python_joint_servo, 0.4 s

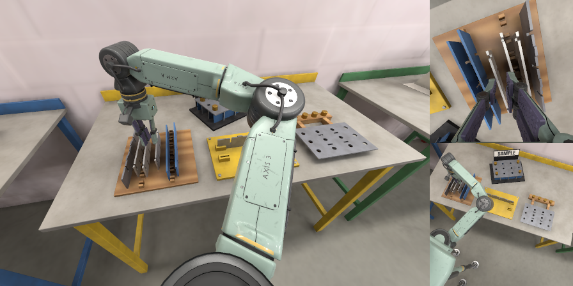R joints 25 109 -79 99 -69 98 -98, 656 230 944, 0 0 -100, 9 100 0, 18. Torso joints 586. Base. Camera 239 2 1321, 73 2 -68, 3 -100 0
arm.servo_j([0.429, 1.911, -1.378, 1.724, -1.201, 1.703, -1.702])
arm.gripper.move(0.018)
torso.move(0.586)
base.move(0.000, 0.000, 0.000)

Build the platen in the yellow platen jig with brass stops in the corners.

arm.servo_j([0.246, 1.895, -1.395, 1.644, -1.233, 1.706, -1.869])
